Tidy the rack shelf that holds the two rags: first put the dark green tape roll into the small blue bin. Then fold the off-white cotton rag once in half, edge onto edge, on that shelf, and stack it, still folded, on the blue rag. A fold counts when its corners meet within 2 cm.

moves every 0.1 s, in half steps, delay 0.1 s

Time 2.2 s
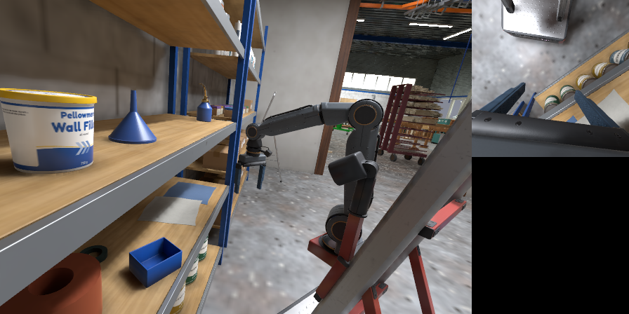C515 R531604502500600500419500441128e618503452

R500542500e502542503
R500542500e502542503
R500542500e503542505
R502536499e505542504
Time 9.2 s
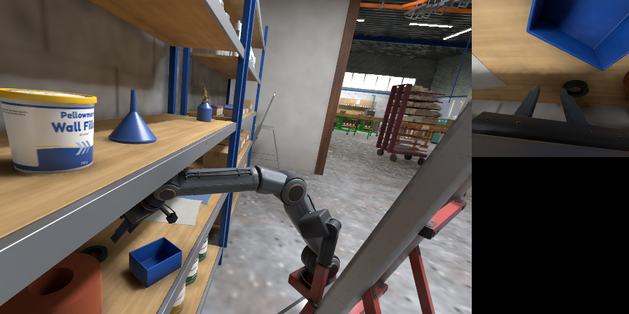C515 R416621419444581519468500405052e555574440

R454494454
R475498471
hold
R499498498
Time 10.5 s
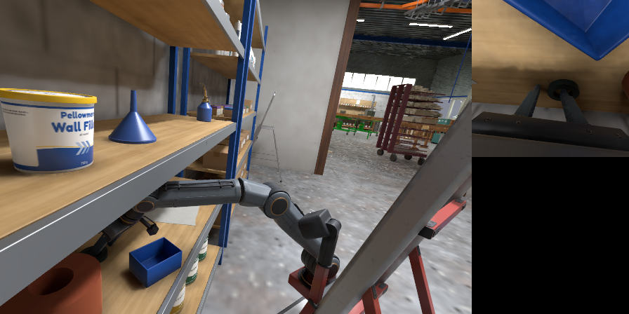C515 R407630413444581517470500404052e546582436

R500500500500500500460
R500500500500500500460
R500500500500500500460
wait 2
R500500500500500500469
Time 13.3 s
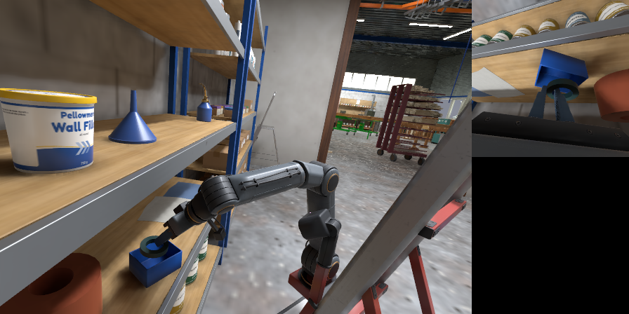C515 R458610404442575532451500413020e586558441

hold
hold
R496514501495500493500
R491530501494500487500
R492544503491500484500
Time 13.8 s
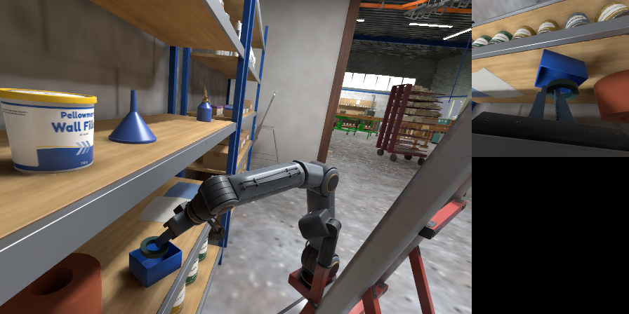C515 R457612404444577531451499413020e584559441

R494546502490500482500
R497548502490500482500
R498550501491500484500
R500542500494500492500
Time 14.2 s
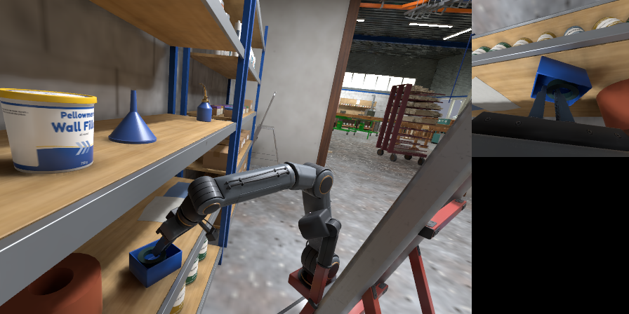C515 R456622405454585526451500413020e579561440

R500536500498500497510
R502518499499500498508
hold
R500500500
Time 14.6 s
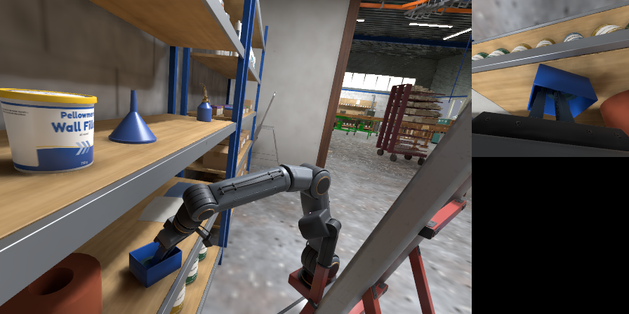C515 R456628405456587524451500413020e578561440

hold
hold
hold
hold
R500472500502500503500
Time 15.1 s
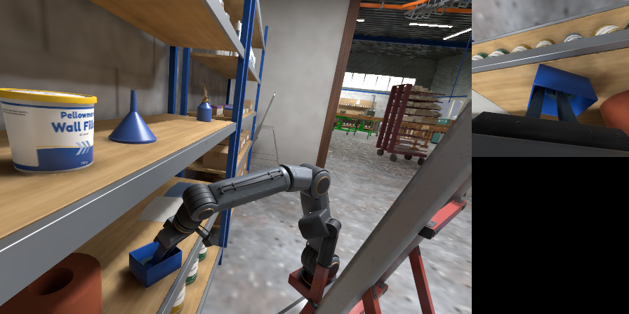C515 R456628405457587524451500413028e578561440

R500442500506500508500
R502418499511500519500
R501420504514500527506
R495438535513494525500
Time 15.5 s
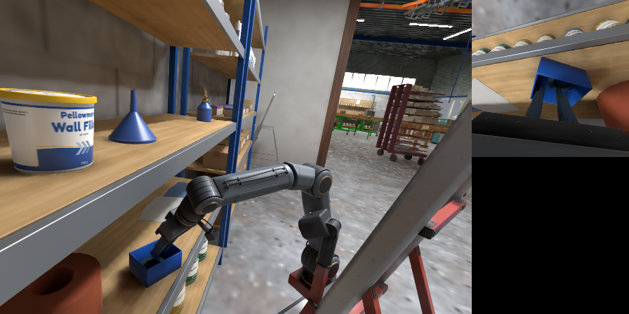C515 R456616405449581528451500413028e583559441

R487466570509488520512
R483486595506482515500
R483498599502480511507
R481504603501482509500
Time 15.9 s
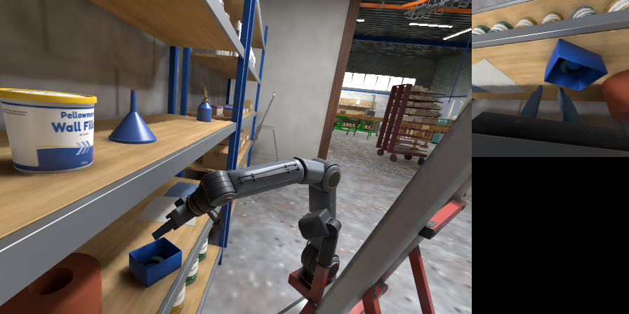C515 R453610419436572527460499408047e594555451

R483506602501482509507
R484508603503482508500
R486508602503482508507
R487512601503484508500
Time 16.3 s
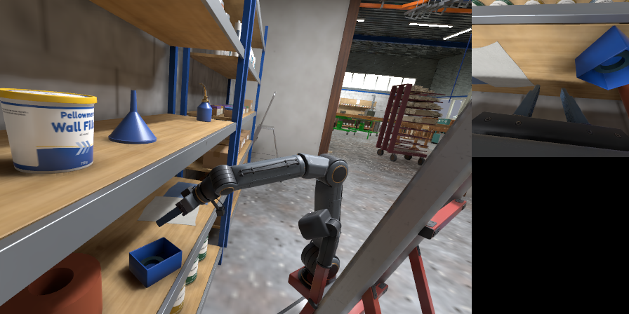C515 R450611441429568519473498404061e602553458

R490514602501484509508
R490518602501484509500
R493518602503484508507
R494520601502486506500
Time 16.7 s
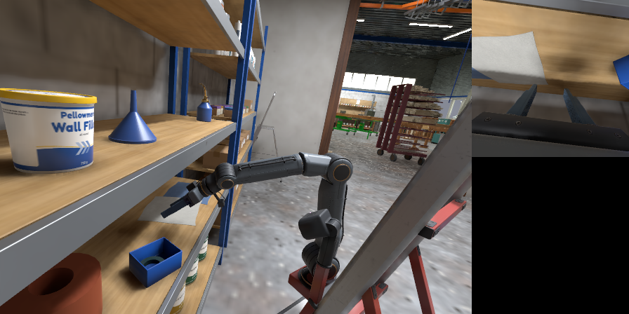C515 R448615462423563510485498401076e607553461

R495522598502486506508
R495522595503486505500
R496522593505486507504
R497518580502488506500
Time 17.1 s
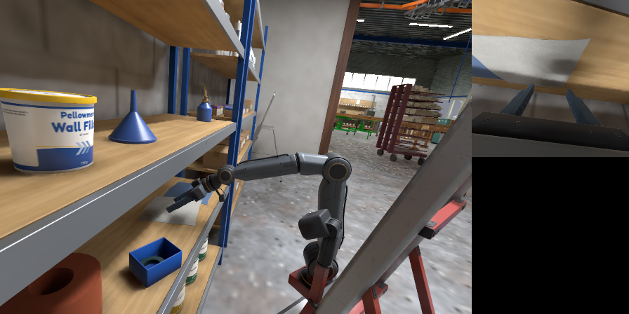C515 R447619482420560503496499400088e605553463

R497516566501492504500
R497508538502496503500
R499504516
hold
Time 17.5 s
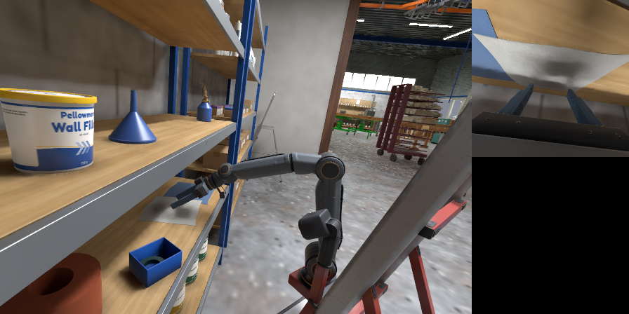C515 R447622493418558499501500400088e602553464

R502500499500500500500
hold
hold
R480516502500498500500
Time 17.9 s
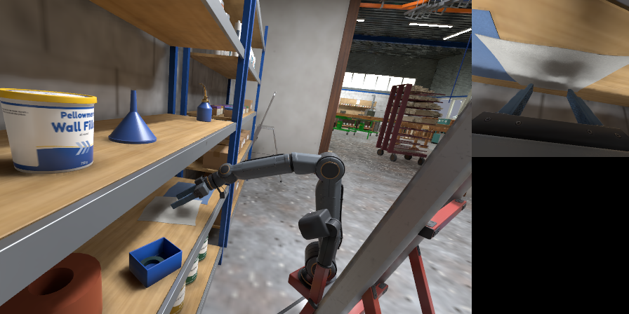C515 R447622493418558499501500400088e602553464

R462532505
R467540506
R487532502
R497522499
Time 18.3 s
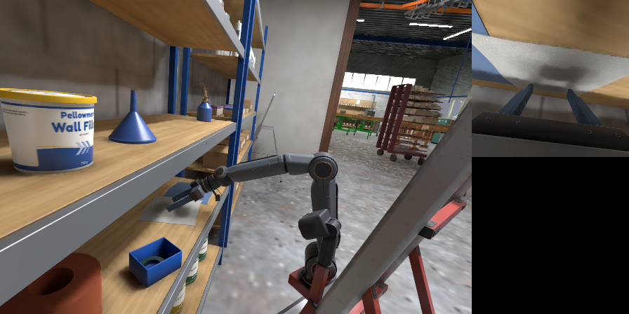C515 R441628494418558498502500400088e595555466

hold
hold
R504506471
R509506443499502498500
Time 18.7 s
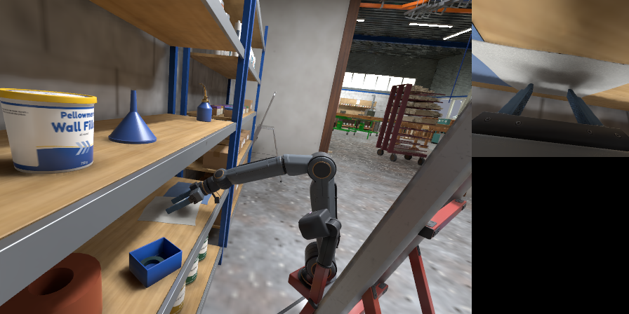C515 R441629494418557499502500400088e596554466

R511506424499504498500
R510508420499506498500
R510508420499506498500
R511508424498504497500
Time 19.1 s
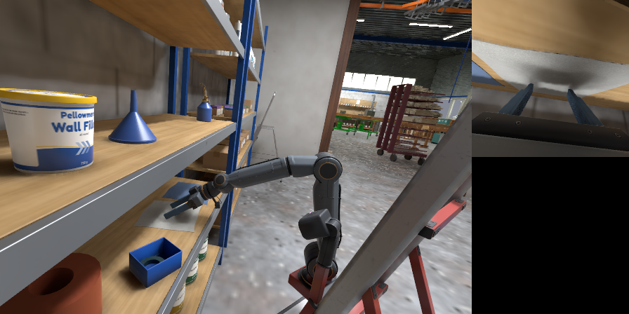C515 R443629479418557502498501400088e600554463

R510508430498504497500
R509508435498504497492
R508508451
R505510475499502498490
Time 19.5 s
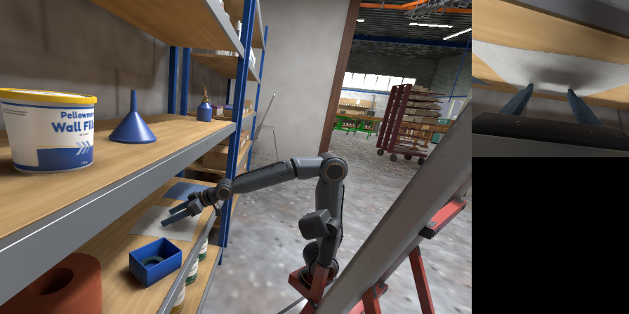C515 R445629466418557504495500400088e603553461

hold
R501512497499500498490
R501510497498500497490
R501510497498500497490
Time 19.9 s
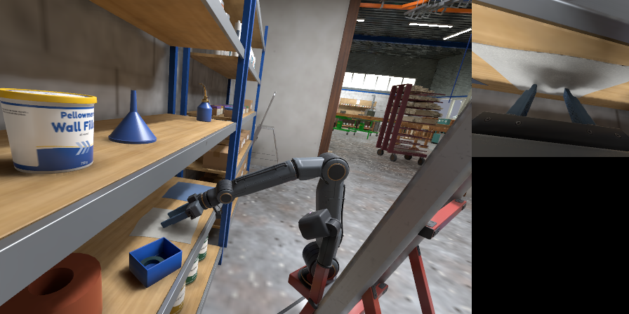C515 R445629464418556504495500400068e603553461

R499510498498500497490
R500512500499500498490
hold
R501510497498500497490
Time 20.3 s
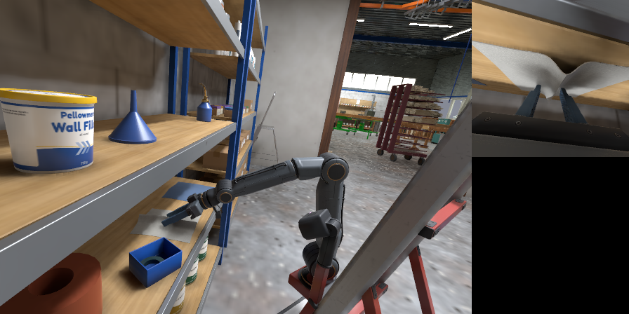C515 R445629464418556504495500400049e603553461

hold
R501512497499500498493
R501510497
R502508499499500496490
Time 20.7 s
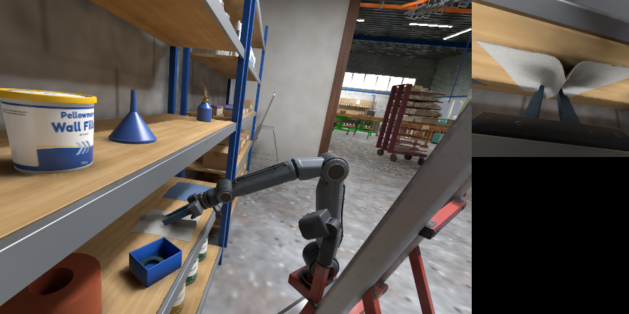C515 R445629464417556504495500400032e603553461

R502508499499500496490
R500506500499500498493
hold
R501504497499500498492
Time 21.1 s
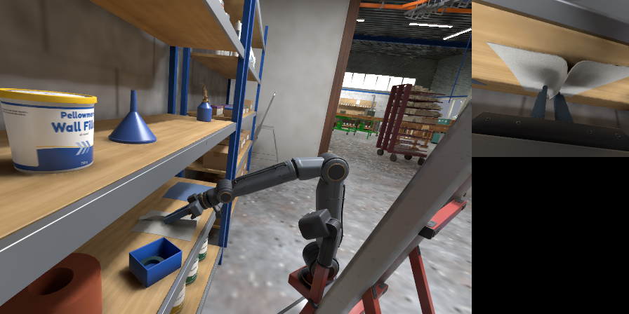C515 R445629464418557504495500400016e603553461

hold
R500502500499500498493
hold
R500500500
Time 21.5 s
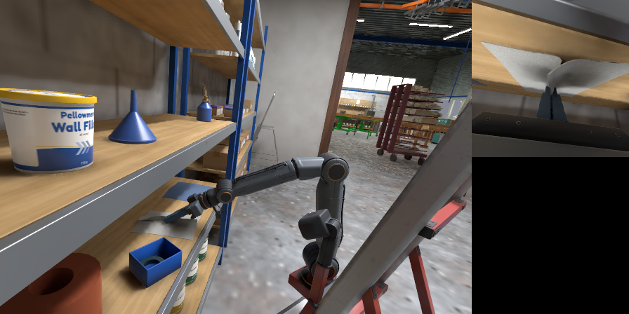C515 R445629464418557504495499400002e603553461

hold
R500498500
hold
R500496500
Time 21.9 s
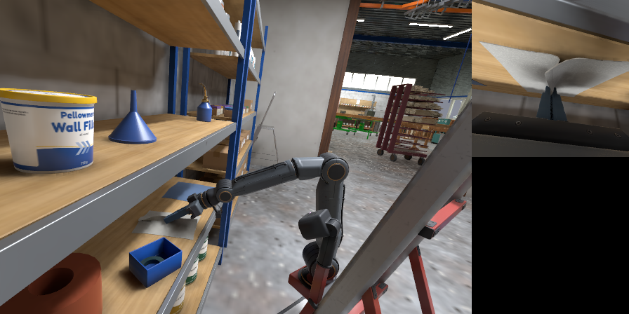C515 R445629464418557504495499400002e603553461

hold
hold
hold
hold
R500462522
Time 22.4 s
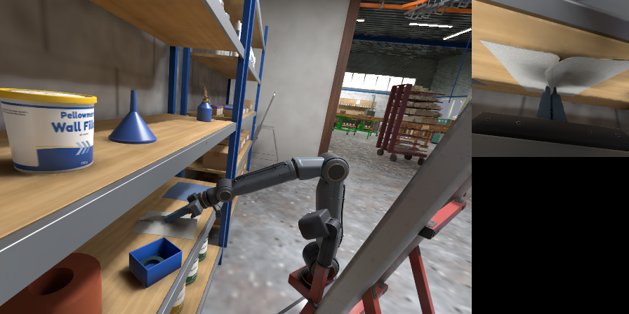C515 R445628464418557504495499400002e603553461

R502428542
R504412558
R503426568497502499500
R504440583487502499500
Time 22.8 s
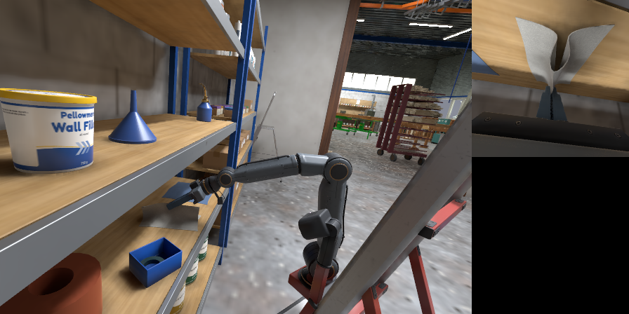C515 R446613475418558503495498400002e607553462

R504456594480502502500
R504478597477500501500
R504496597477500501500
R503526593477500501500
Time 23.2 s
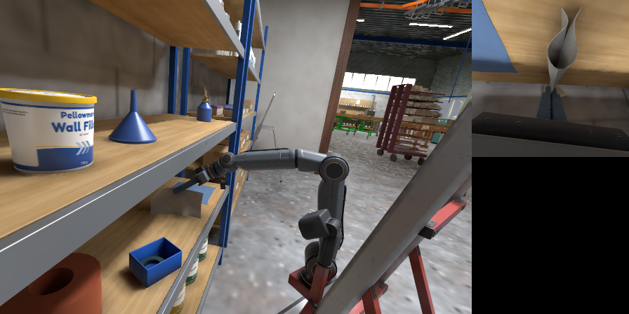C515 R447608494418557494495483402002e604553464

R503548588480502502500
R504564587482502503500
R504562587487502502500
R504562587493500500500
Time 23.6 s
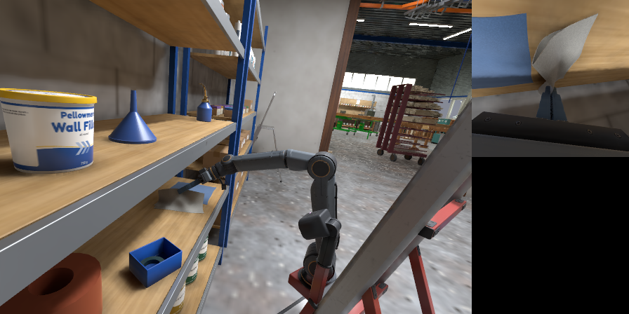C515 R448619513417554487495470405002e596555471

R503556578497500499518
R502538549
hold
R501504502
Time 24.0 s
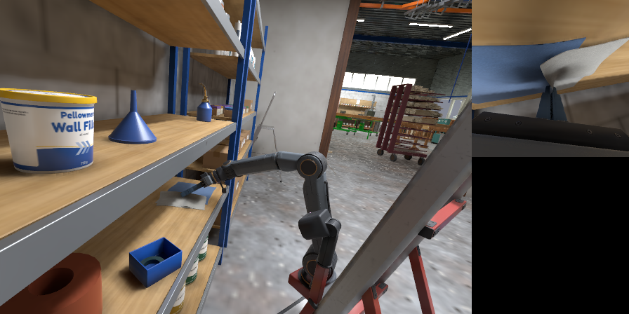C515 R448627523417554486496468405002e590557477

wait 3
R500500500
hold
hold
R500500500500500500480
R500502500
R500500500
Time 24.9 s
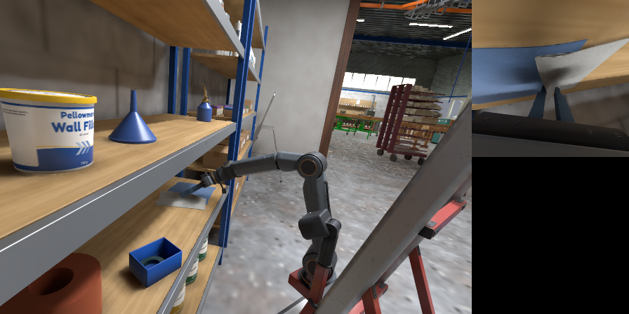C515 R448627523417554486495469405020e590557477

hold
hold
R500498500
R501480502
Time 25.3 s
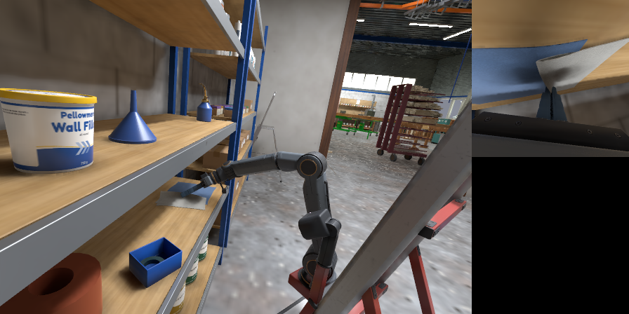C515 R448627523417554486495469405002e590557477

R501464504
R500470510
R500494514
R501518516
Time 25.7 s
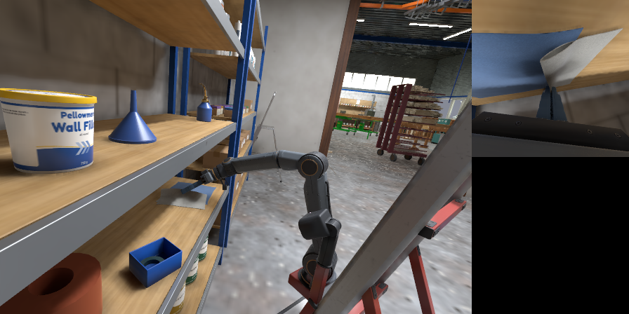C515 R448622525417555486495469405002e591557477

R500528514500500500512
R500524507
R499512503
R500504500
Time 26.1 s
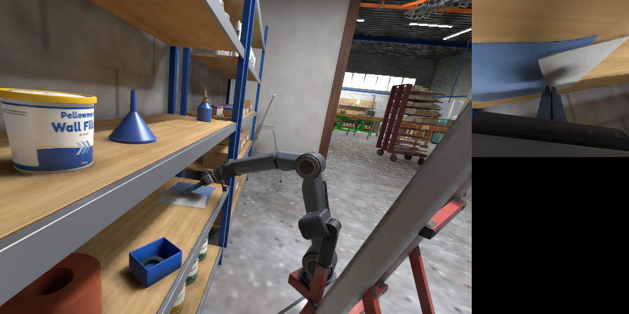C515 R448627527417555486495469405010e589557478

R500504500
hold
hold
hold
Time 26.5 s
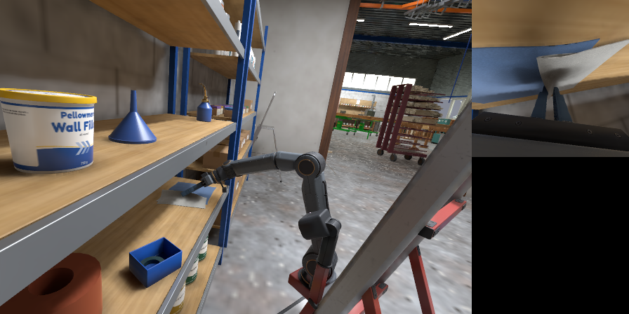C515 R448628527417555486495469405014e589557478

R500500500500500500486
hold
hold
hold
R500498500
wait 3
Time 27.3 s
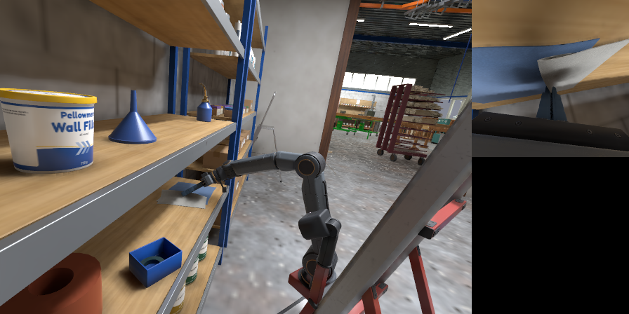C515 R448627527417555486495469405002e589557478

R501492502494500499500
R501478504484500501500
R500474510472500502500
R500486514468500503500
R500500517474500501500
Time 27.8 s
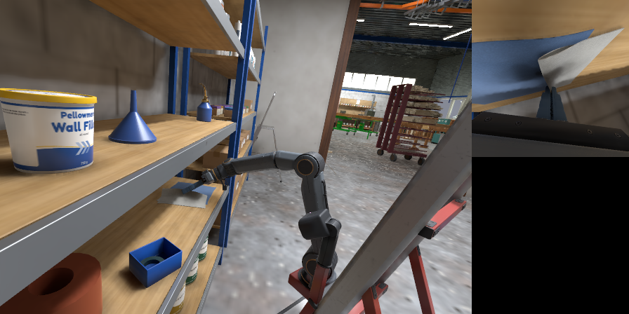C515 R448624529417552479495456410002e587558482

R501510516487500502500
R501512512496500501512
R502508506
R499504503
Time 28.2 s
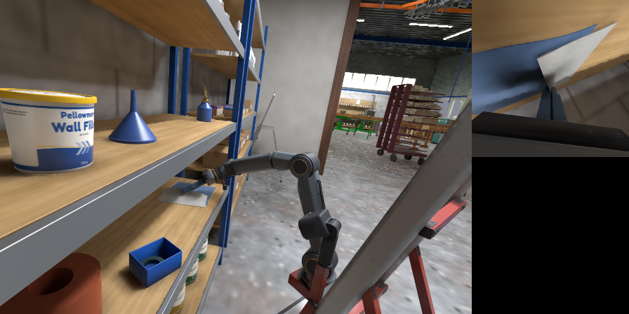C515 R449625531417549475495448415002e585560485

R500504500
hold
hold
hold
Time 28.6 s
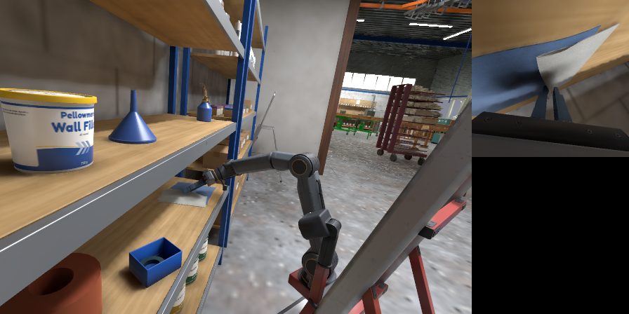C515 R449626532417549475495448415014e585560485

R500500500500500500486
R500502500
hold
R500502500
R500500500
R499498503
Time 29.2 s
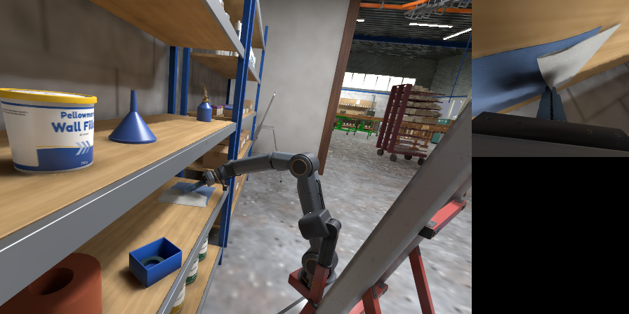C515 R449627532417549475495448415002e585560485

R501490512503502501500
R503484525504504499500
R502482542506506498500
R503486557509506499500
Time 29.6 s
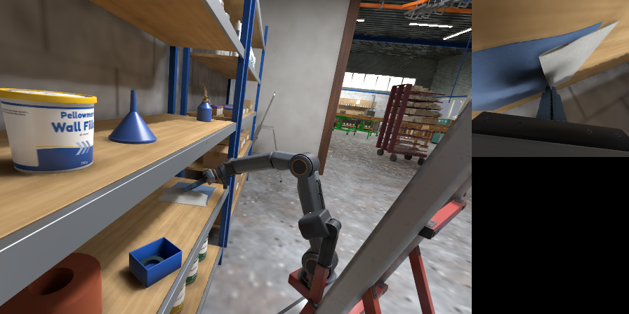C515 R449624536416550478493450413002e585560486

R506494569512508499500
R507502578514510500500
R507510573514512500500
R505514564513510498500
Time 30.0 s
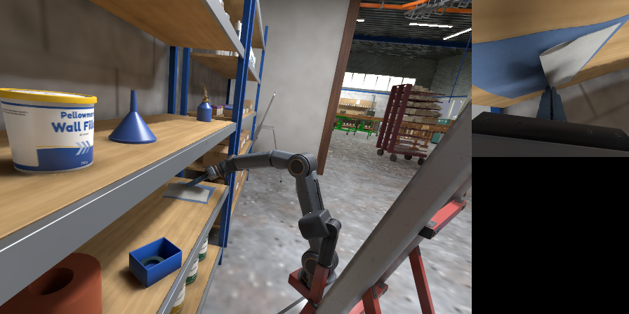C515 R450624551416552488488458410002e584561489

R504512548511508498500
R505508535509506499500
R504504519
hold
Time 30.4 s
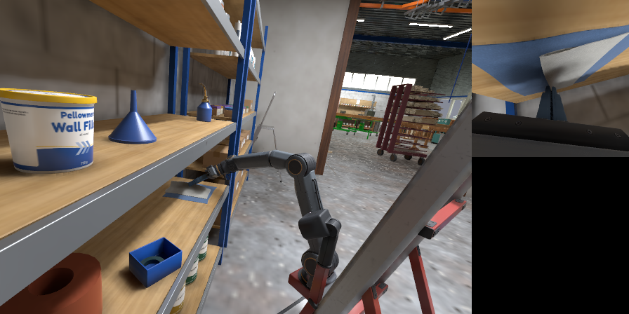C515 R451626559416553494484464408002e583562491

hold
hold
R501496502502500499523
R501494504504500499540
R501490504504500499540
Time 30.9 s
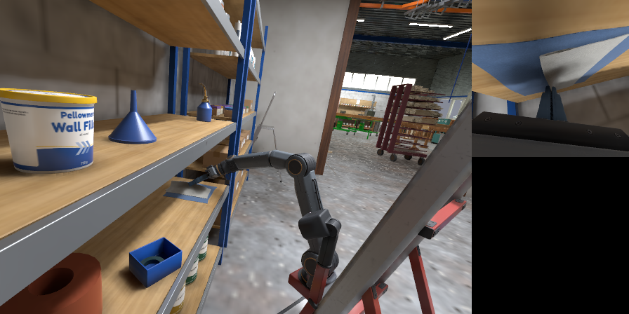C515 R451626560416554495483465408002e583562491

R501490504504500499540
R500492507504500499540
R502494513506500498534
R504492519509500499500
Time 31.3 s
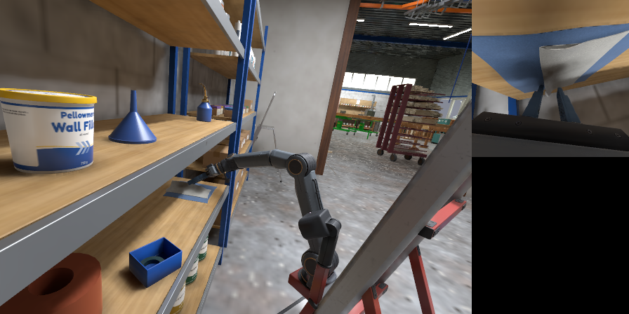C515 R451624561416555497483469407042e584562491

R506484523513500498514
R504472519519500496500
R502458513524500496510
R505450497518500495500
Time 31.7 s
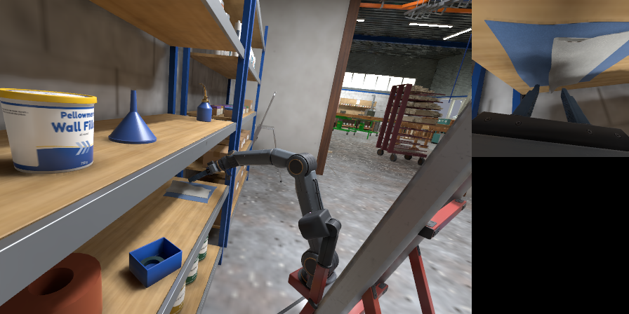C515 R452619565418557503483481403058e585561489

R511452478509500496507
R522462448505500494500
R531478422506498491507
R538484408508498490500
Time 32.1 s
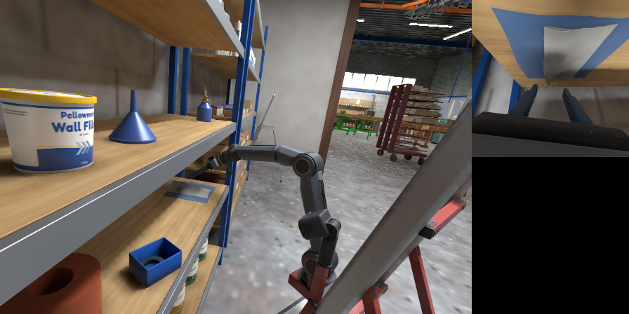C515 R456611556420560507483488402072e591557481

R540488407508498490508
R540486407506498488500
R538486408506498488506
R538486408506498488500
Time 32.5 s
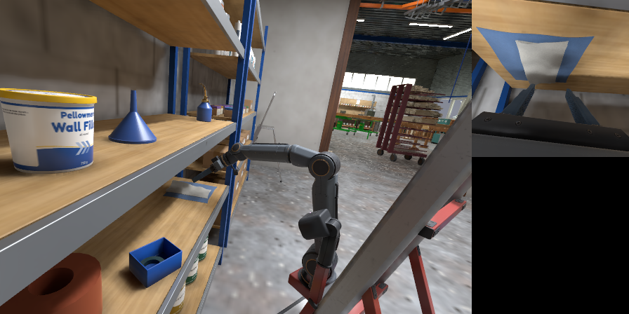C515 R464608536425565510483494402086e604554468

R536486412506498488504
R530488428506498491500
R522492448503498493500
R512496472
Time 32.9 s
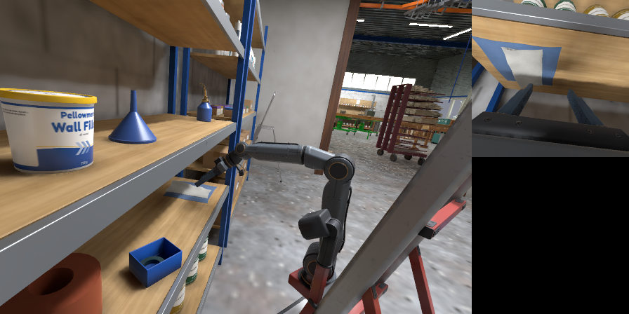C515 R471606521428569512483500401090e614553461

R505500489
hold
hold
R482504520501498502496
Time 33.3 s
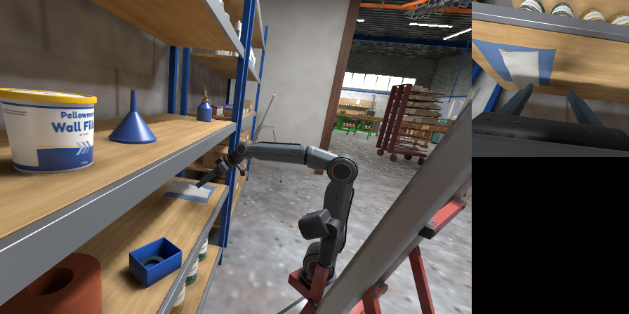C515 R471606520429569511484499401090e614553461

R462508541502500503490
R445516557501500504500
R436516566500500507485
R434520573500500507500
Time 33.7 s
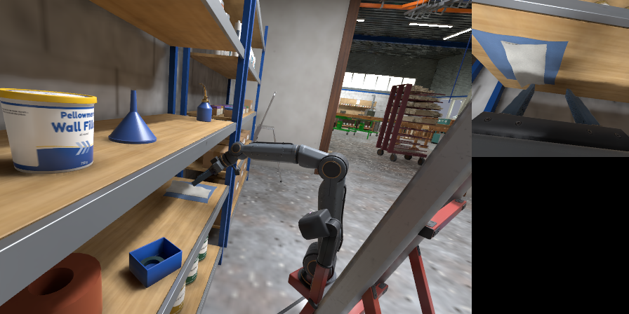C515 R461608530427567511484499401074e603554467

R432516571501500509495
R432516571503500508500
R432518571503502508494
R432518571501502509500
